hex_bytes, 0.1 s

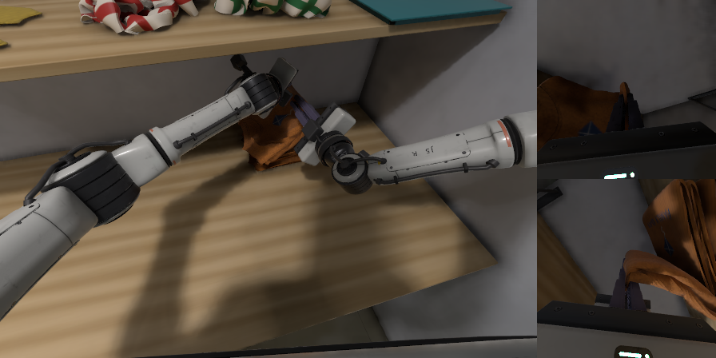R 73 334 510, -31 5 95, -55 81 -22, 6. L 47 347 618, 26 42 87, 55 -81 22, 7. Base. Head -3 52. Camera 1295, 0 78 62, 100 0 0

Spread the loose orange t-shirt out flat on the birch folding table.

8198087FC8057F683FF4A7ED7F981081D80281FF3F800800800800800
